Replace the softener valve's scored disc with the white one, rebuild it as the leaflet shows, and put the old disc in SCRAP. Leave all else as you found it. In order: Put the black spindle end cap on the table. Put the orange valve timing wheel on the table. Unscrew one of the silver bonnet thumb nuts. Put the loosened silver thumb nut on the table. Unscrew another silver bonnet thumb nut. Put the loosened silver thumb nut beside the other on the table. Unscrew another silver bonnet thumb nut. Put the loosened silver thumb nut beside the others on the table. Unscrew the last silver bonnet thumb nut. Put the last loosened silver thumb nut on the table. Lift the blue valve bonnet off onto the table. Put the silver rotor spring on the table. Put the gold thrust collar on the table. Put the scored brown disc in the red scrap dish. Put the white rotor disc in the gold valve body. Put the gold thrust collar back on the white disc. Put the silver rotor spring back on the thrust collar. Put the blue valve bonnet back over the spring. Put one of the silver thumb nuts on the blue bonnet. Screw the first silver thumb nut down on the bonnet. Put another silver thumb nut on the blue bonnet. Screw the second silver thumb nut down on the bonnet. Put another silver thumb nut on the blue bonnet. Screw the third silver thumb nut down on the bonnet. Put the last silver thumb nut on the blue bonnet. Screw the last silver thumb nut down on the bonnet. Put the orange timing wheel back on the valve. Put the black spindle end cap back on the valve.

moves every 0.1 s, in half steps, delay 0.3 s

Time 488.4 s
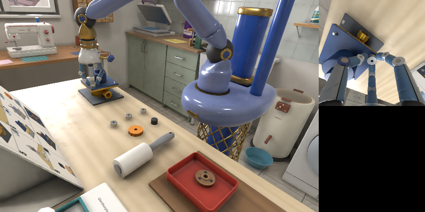C529 R434581442501600500423501436021t500482647i517509647m485509647e508484444

R500500500500544500500m512493493
Ri486491492
Rt500508497i490493495m508495496
hold
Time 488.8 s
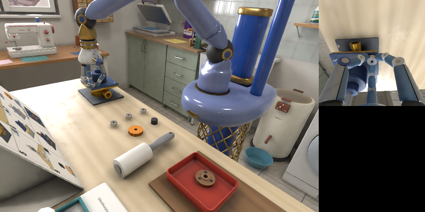C529 R434581442501600500400501498019t500483646i515510647m485509646e508484440

hold
Rt500504498i495497497m504498498
Rt500500499i499500500m501500500
Rt500499500i501500500m499500500
Rt500499500i501501500m499501500
Rt500498500i502501500m498501500
Rt500497500i502501500m498501500
Rt500493500i505503500m495503500
hold
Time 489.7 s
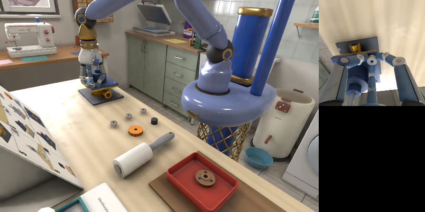C529 R434581442501600500400501499024t500480647i518511647m483510646e508484440

hold
Rt500499500
R500498500500476500500i501500500
R500498500500432500500m499500500
R500498500500424500500
